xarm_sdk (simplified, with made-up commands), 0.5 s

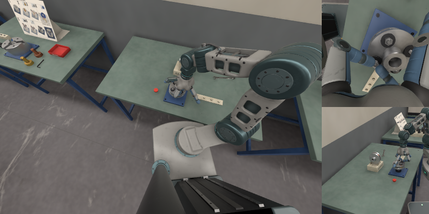R 361 -3 96, 0 0 -100, 73 -69 0, 8, tips 0 -14 127, 124 0 138, 0 13 127, -124 0 138. Base. Camera 0 158 684, 42 -4 -91, -9 -100 0
arm.set_servo_cartesian([360.8, -2.6, 95.6, -179.8, -0.1, 46.7])
arm.set_gripper_position(42)
arm.move_thumb(0.0, -13.6, 127.5)
arm.move_index(124.4, 0.0, 137.8)
arm.move_middle(0.0, 13.3, 127.0)
arm.move_ring(-124.1, 0.0, 138.0)
base.move(0.0, 0.0, 0.0)

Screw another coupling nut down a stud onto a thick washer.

arm.set_servo_cartesian([360.8, -3.5, 98.9, -180.1, 0.0, -6.9])
arm.set_gripper_position(33)
arm.move_thumb(0.0, -12.9, 127.1)
arm.move_index(124.3, 0.0, 137.6)
arm.move_middle(0.0, 13.2, 127.6)
arm.move_ring(-124.4, 0.0, 138.5)
base.move(0.2, 0.0, 0.0)
